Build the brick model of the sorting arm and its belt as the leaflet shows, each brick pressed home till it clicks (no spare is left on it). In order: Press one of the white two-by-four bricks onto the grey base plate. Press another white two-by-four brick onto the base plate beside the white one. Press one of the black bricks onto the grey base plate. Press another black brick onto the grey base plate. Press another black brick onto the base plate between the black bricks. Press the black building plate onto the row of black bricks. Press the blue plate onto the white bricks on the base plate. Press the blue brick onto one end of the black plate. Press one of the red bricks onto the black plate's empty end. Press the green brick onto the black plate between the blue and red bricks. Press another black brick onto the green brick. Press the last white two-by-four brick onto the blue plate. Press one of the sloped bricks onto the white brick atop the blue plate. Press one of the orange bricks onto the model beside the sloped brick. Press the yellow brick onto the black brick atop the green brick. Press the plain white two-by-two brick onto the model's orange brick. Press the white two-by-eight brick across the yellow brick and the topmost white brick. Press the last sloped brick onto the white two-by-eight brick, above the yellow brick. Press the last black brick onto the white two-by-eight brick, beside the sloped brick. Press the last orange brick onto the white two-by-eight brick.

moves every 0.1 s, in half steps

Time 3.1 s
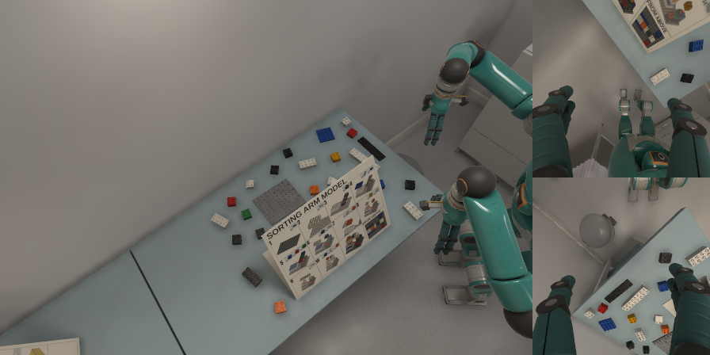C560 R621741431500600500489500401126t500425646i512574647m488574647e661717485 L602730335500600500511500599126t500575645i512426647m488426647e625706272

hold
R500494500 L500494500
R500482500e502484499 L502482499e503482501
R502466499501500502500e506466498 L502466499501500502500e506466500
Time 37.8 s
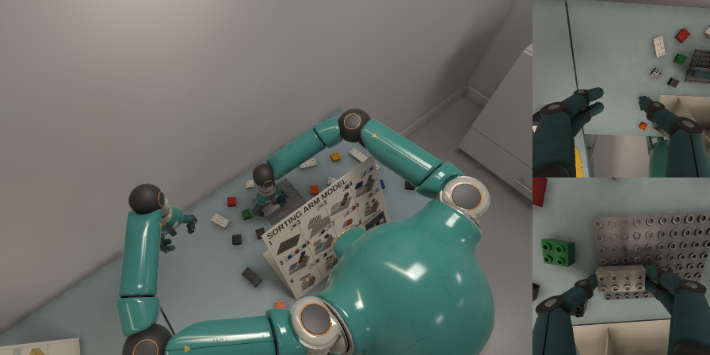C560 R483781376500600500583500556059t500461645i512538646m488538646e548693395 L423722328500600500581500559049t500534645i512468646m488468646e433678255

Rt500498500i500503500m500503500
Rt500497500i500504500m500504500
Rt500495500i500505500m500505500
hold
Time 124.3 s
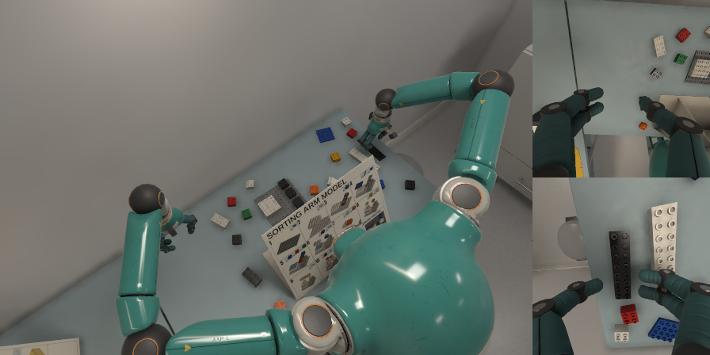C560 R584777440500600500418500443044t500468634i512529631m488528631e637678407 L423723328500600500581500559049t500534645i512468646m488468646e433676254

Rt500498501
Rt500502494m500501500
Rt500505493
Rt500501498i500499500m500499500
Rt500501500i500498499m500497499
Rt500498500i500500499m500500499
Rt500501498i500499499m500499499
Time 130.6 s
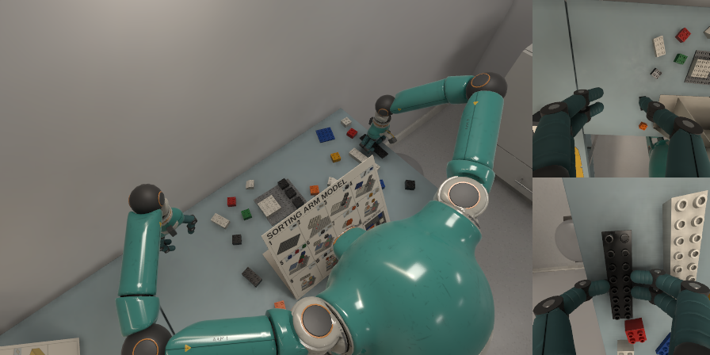C560 R585785441500600500418500443025t500477629i512519630m488519630e635681409 L423722328500600500581500559049t500534645i512468646m488468646e433676254

hold
hold
hold
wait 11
R500488500
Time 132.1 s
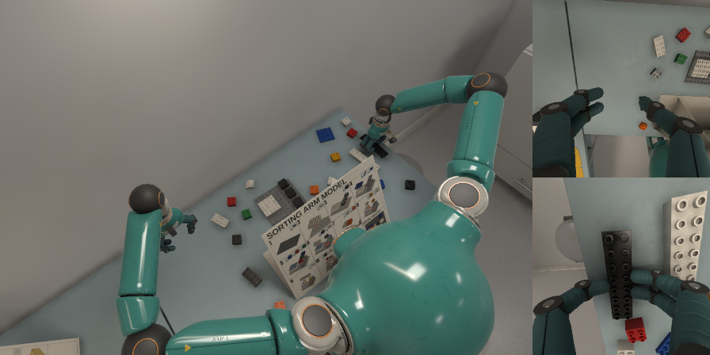C560 R585785441500600500418500443025t500477629i512519630m488519630e635681409 L423723328500600500581500559049t500534645i512468646m488468646e433676254

R500476500
R499466502
R497462500e507482490
R486458495 Le500500500
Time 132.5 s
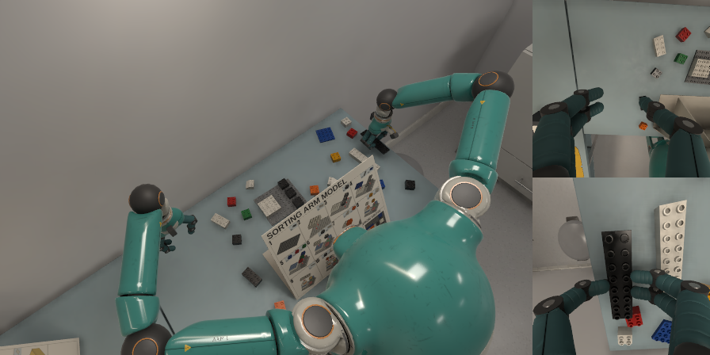C560 R584776441499600500418500443025t500477629i512519630m488519630e638679408 L423722328500600500581500559049t500534645i512468646m488468646e433675254

R471460488e492480497
R457486478 Le498512503
R438484479
R442508471
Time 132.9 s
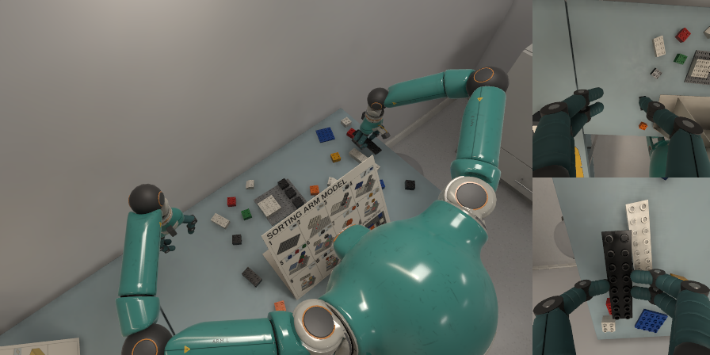C560 R576773437500600500418500443025t500477629i512519630m488519630e633675408 L423722328500600500581500559049t500534645i512468646m488468646e433675254

R441502476
R440498477
R442500474
R440500473e452494514
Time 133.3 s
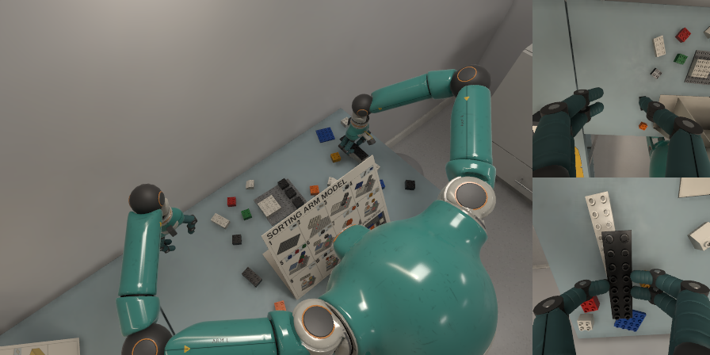C560 R561773431500600500418500443025t500477629i512519630m488519630e623676411 L423722328500600500581500559049t500534645i512468646m488468646e433676255

R440498470 Le500500500
R443500470e453500510
R436484475 Le506482495
R452518461e450516510
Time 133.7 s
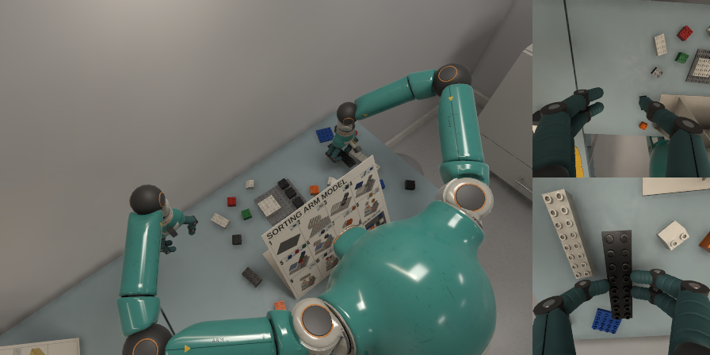C560 R549772425500600500418500443025t500477629i512519630m488519630e612675413 L423722328500600500581500559049t500534645i512468646m488468646e433677255

R438490469 Le504488495
R452514461
R445496466
R449504462500502500500
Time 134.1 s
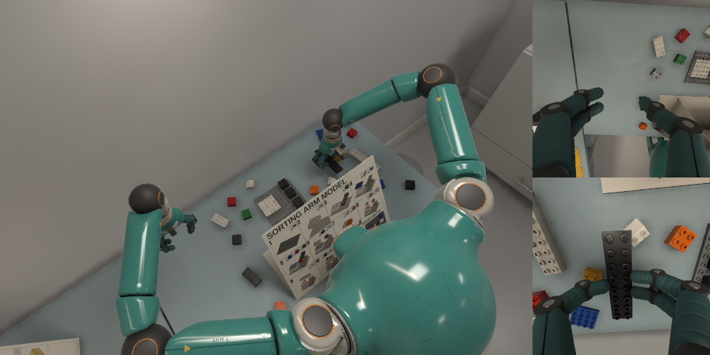C560 R537773417500600500418500443025t500477629i512519630m488519630e602675413 L423722328500600500581500559049t500534645i512468646m488468646e433675254

R447502460
R446498462
R448500463
R448500463
